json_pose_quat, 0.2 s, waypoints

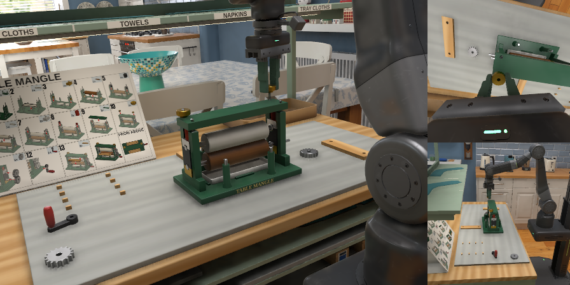R 530 -89 996, 0 0 -100, -26 97 0, 28. Base. Camera -240 480 1184, 84 -44 -32, -49 -87 -7
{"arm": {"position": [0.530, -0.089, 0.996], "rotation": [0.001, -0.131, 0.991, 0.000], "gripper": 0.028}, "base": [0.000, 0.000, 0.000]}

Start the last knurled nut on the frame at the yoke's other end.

{"arm": {"position": [0.530, -0.089, 0.993], "gripper": 0.022}}
